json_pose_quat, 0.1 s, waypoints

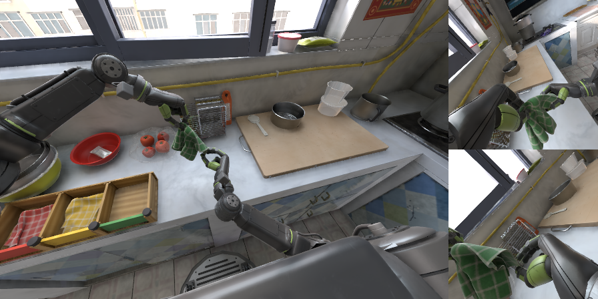R 480 -49 157, 82 57 -7, 57 -82 0, 12, tips 15 34 123, 24 61 125, 6 62 124, -10 40 66, -21 39 59. L 514 18 278, -15 -12 -98, -25 96 -8, 0, tips 23 -48 121, 17 -60 126, 6 -45 120, -10 -43 56, -22 -42 51. Base. Head -15 48. Camera 99 -20 600, 65 -17 -74, -26 -97 0
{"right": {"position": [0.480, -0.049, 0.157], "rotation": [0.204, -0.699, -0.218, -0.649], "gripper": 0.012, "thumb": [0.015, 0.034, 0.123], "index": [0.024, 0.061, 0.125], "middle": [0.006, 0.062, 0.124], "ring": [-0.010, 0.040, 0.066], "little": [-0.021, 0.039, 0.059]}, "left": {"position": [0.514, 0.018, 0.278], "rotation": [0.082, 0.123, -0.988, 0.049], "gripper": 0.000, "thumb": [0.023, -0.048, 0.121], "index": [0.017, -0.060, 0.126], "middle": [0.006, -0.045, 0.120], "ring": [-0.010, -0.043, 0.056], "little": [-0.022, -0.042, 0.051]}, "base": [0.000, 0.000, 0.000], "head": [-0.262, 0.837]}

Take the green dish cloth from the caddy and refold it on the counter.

{"right": {"position": [0.479, -0.049, 0.157], "rotation": [0.208, -0.697, -0.222, -0.649], "gripper": 0.010, "thumb": [0.015, 0.036, 0.123], "index": [0.024, 0.059, 0.125], "middle": [0.006, 0.060, 0.124], "ring": [-0.010, 0.040, 0.064], "little": [-0.021, 0.039, 0.058]}, "left": {"rotation": [0.081, 0.130, -0.987, 0.049], "thumb": [0.020, -0.071, 0.108], "index": [0.020, -0.037, 0.117], "middle": [0.005, -0.040, 0.117], "ring": [-0.010, -0.042, 0.056], "little": [-0.021, -0.041, 0.052]}, "base": [0.000, -0.001, 0.000], "head": [-0.281, 0.832]}
